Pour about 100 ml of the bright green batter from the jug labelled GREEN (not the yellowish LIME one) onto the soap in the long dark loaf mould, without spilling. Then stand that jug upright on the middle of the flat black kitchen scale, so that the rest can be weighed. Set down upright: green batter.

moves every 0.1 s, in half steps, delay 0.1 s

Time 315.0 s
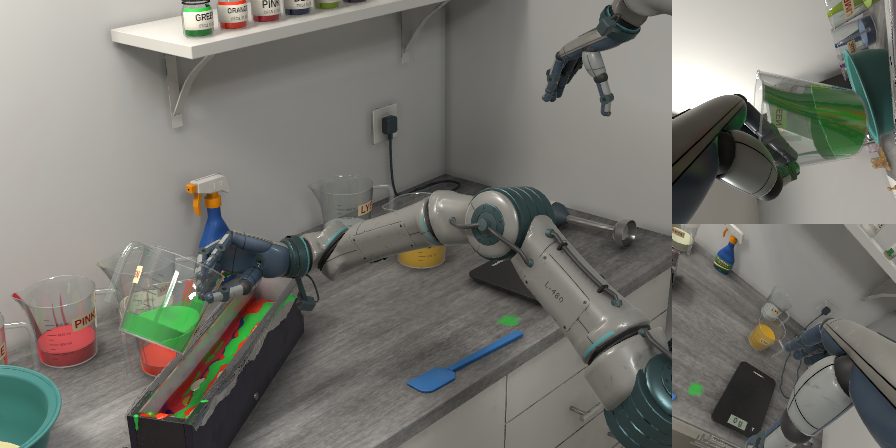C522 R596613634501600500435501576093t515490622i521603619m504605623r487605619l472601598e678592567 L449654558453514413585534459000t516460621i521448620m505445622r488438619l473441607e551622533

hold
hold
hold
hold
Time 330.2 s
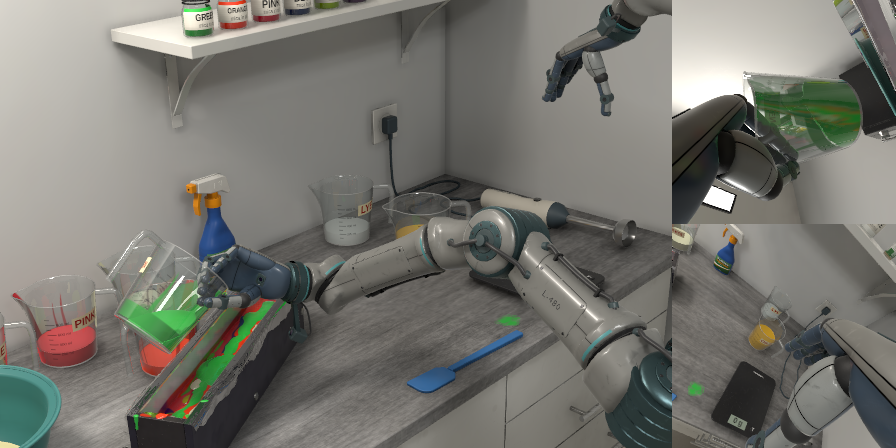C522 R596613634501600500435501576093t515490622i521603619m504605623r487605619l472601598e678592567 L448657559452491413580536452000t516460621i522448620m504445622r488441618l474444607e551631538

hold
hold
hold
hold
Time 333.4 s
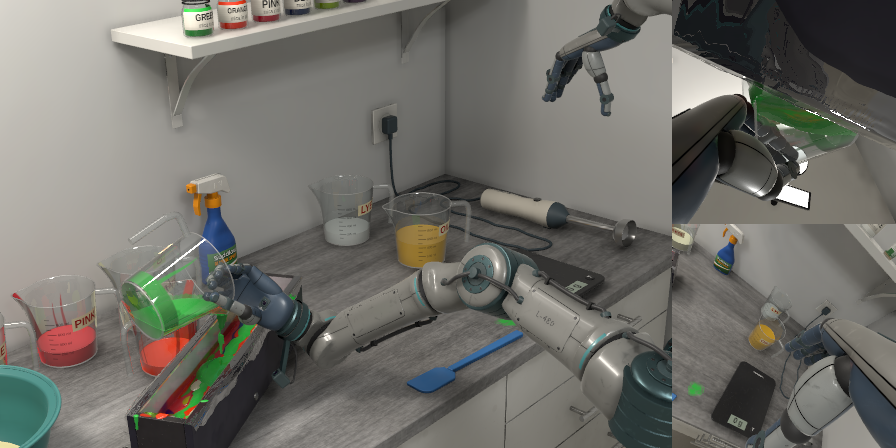C522 R596613634501600500435501576093t515490622i521603619m504605623r487605619l472601598e678591567 L450658564459447426571534438000t516460621i522448620m504445622r488441618l473444607e549647542

hold
hold
L500500500
hold
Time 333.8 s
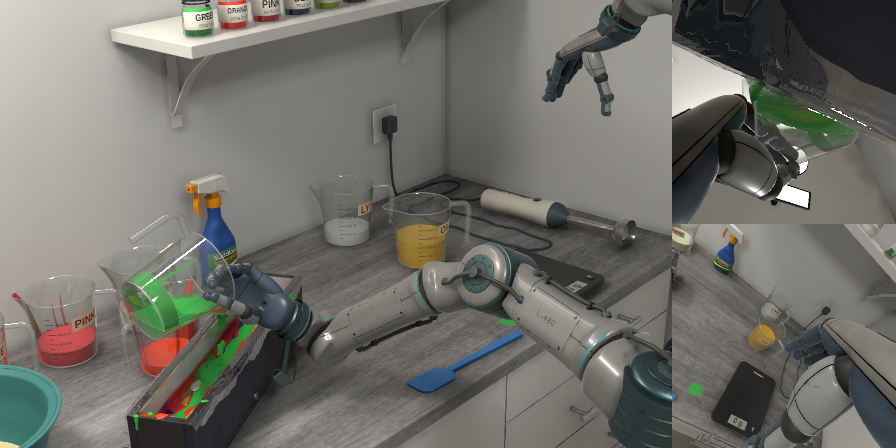C522 R596613634501600500435501576093t515490622i521603619m504605623r487605619l472601598e678591567 L450658564459447426570534438000t516460621i522448620m504445622r488441618l473444607e550647542

hold
hold
hold
hold
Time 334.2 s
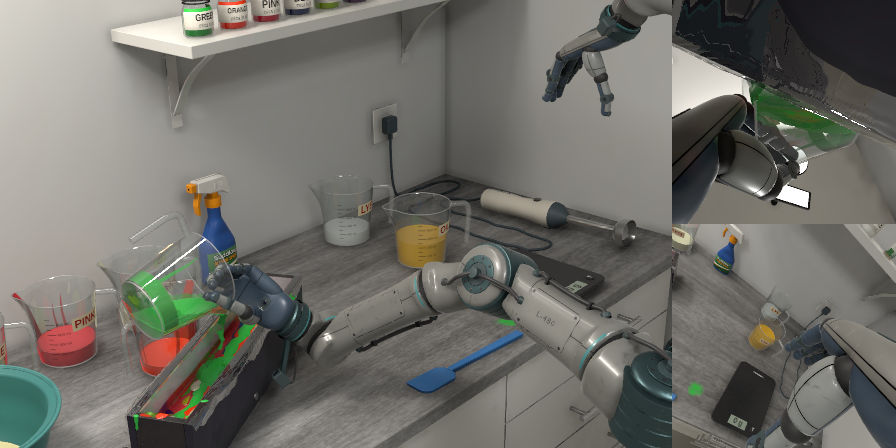C522 R596613634501600500435501576093t515490622i521603619m504605623r487605619l472601598e678591567 L450658564459447426570534438000t516460621i522448620m504445622r488441618l473444607e549647542

hold
hold
L500498500501500498500
L498500499504500498500
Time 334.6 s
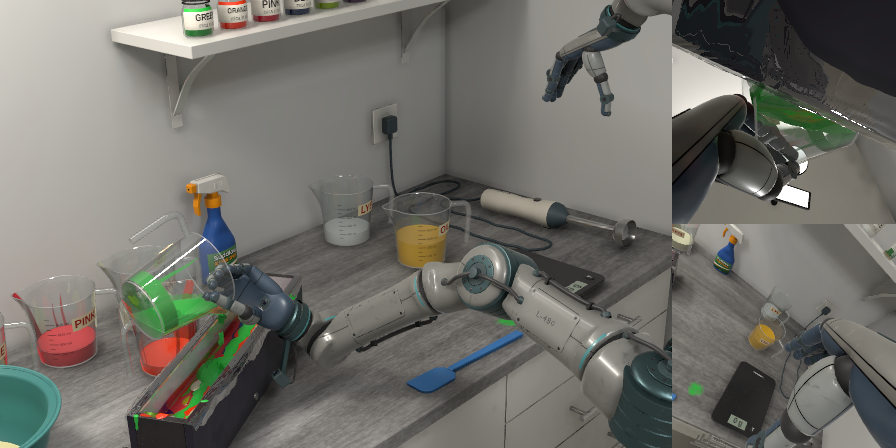C522 R596613634501600500435501576093t515490622i521603619m504605623r487605619l472601598e678591567 L450658564459447426571533438000t516460621i522448620m504445622r488441618l473444607e549647542

L498500496509500494500
L496500492512500489500
L494496491517500483500
L492492490521500480500t504469481i498508497r500501500l499500500e500458490
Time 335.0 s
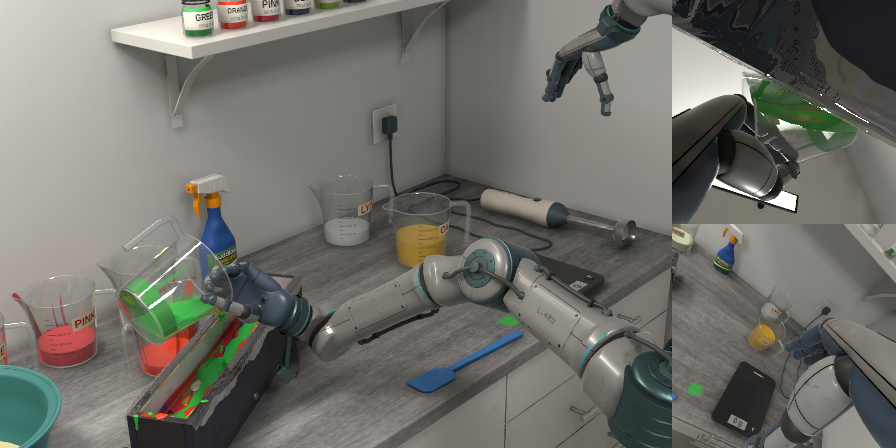C522 R596613635501600500435501576093t515490622i521603619m504605623r487605619l472601598e678591567 L449659562456455422573533440000t516460621i522448620m504445622r488441618l473444607e550645541

L491484492525500478500
L491480492525500478500
L494478491525500478500
L494478491525500478500i500510496m501511494r500502499l501501500
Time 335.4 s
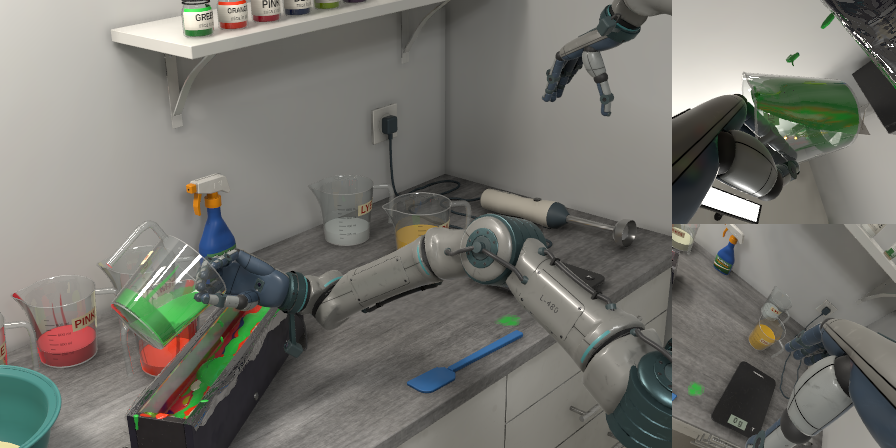C522 R596613634501600500435501576093t515490622i521603619m504605623r487605619l472601598e678591567 L447656560450478416578531446000t516460621i521448620m504445622r488441619l472444607e550635539

L493480493523500477500
L493482493523500477500
L496484495524500480500i499509496
L498488496520500482500
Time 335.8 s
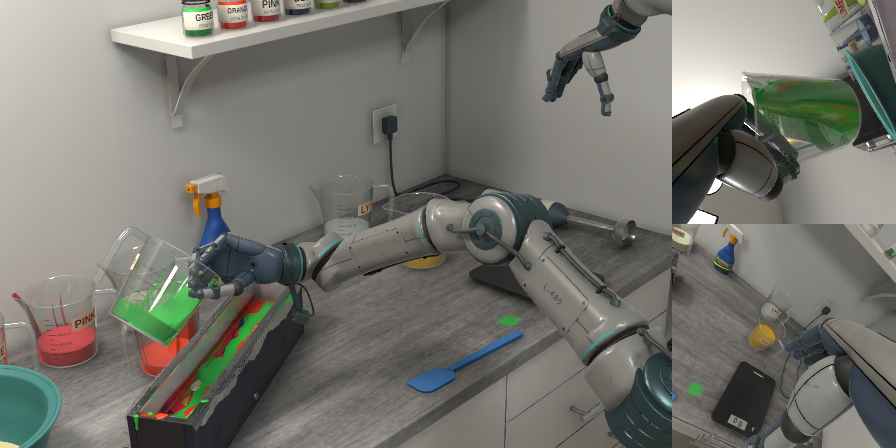C522 R596613634501600500435501576093t515490622i521603619m504605623r487605619l472601598e678591567 L445653559448502414583526451000t516460621i522447620m506445622r488441618l473444607e550625534

L498490499514500487500
L498494499509500494500
L498496499504500498500
hold
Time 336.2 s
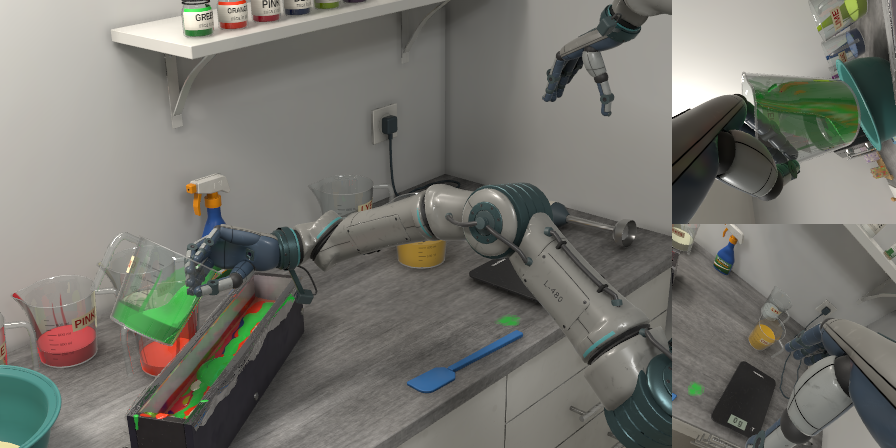C522 R596613634501600500435501576093t515490622i521603619m504605623r487605619l472601598e678591567 L445652558449514415585524453000t516459621i522447620m506445622r488441618l473444607e550620531

hold
L502500501
Le493500495
Lt502470482i498509497m499511494l502501500
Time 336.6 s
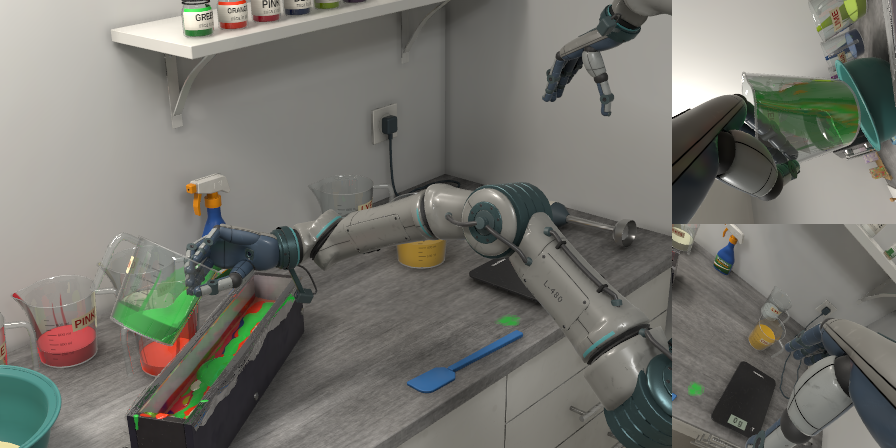C522 R596613634501600500435501576093t515490622i521603619m504605623r487605619l472601598e678591567 L445652558449514415585523453000t516459621i522447620m506445622r488441618l473444607e550620531

hold
hold
Lt503470482i499511496m500510495l501500500
hold
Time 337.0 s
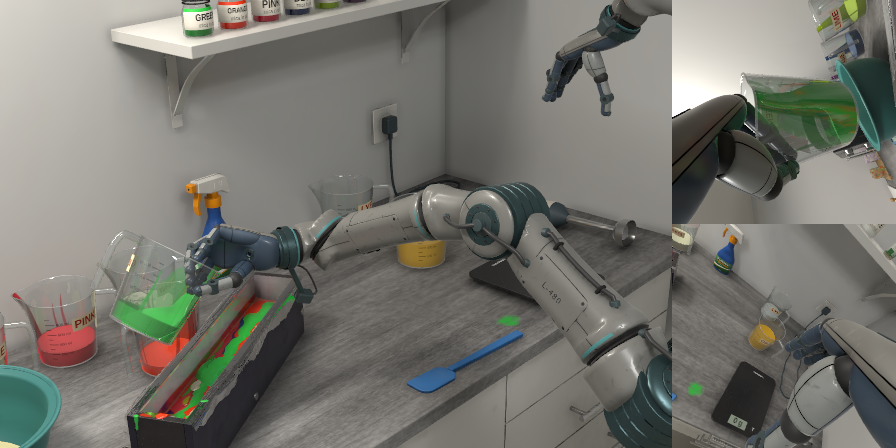C522 R596613634501600500435501576093t515490622i521603619m504605623r487605619l472601598e678591567 L445652559449514415585523453000t516459621i521447620m504445622r488441618l474445607e549620530

hold
hold
hold
hold
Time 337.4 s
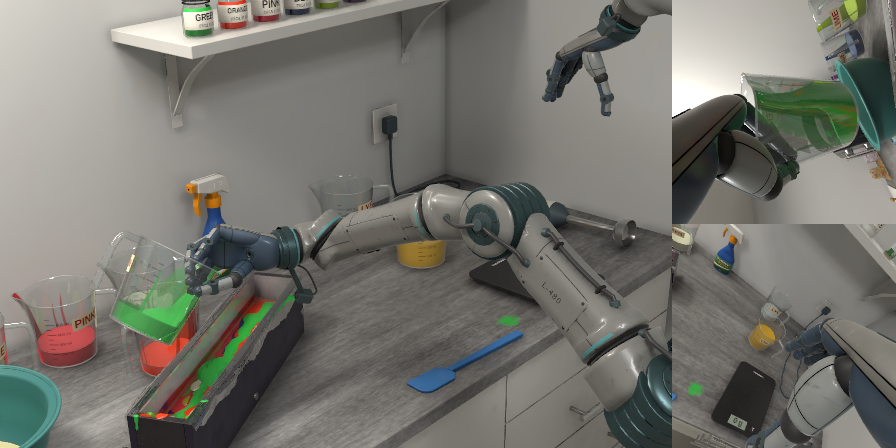C522 R596613634501600500435501576093t515490622i521603619m504605623r487605619l472601598e678591567 L445652558449514415585523453000t516460621i521447620m504445622r488441618l474444607e549620530

hold
hold
Lr500501500l500499500
hold
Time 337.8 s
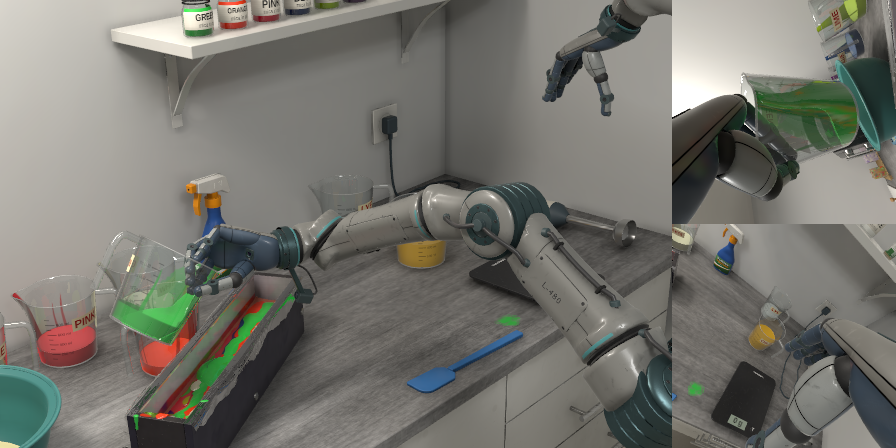C522 R596613634501600500435501576093t515490622i521603619m504605623r487605619l472601598e678591567 L445652558449514415585523453000t516460621i521447620m504445622r488441618l474444607e549620530

hold
hold
hold
hold
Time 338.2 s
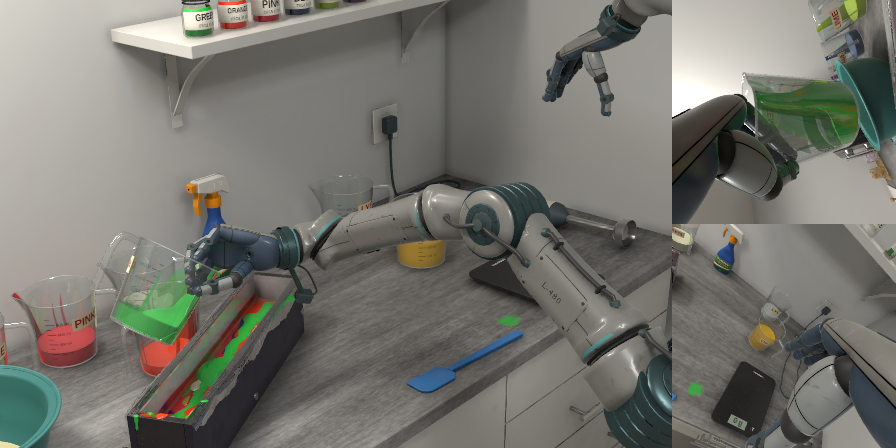C522 R596613634501600500435501576093t515490622i521603619m504605623r487605619l472601598e678591567 L445652558449514415585523453000t515460621i521447620m504445622r488441618l473444607e549620530

hold
hold
hold
hold
